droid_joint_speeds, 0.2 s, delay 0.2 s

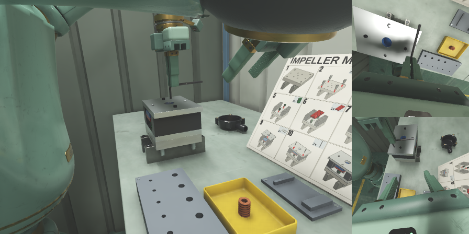R joints 85 40 -67 84 -92 101 84, 510 -117 248, -23 67 -71, 95 32 0, 70. L joints 132 14 -118 108 140 -77 106, 412 34 227, -1 0 -100, 10 -100 0, 4. Torso joints 305. Base. Camera 265 -479 287, 26 92 -27, 95 -29 -7

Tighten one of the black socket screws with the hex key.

[0.00, 0.00, 0.00, 0.00, 0.00, 0.00, 0.00, 0.37, -0.09, 0.09, -0.06, -0.02, -0.09, 0.03, -0.07, 1.00, 0.000, 0.000, 0.000, 0.00]
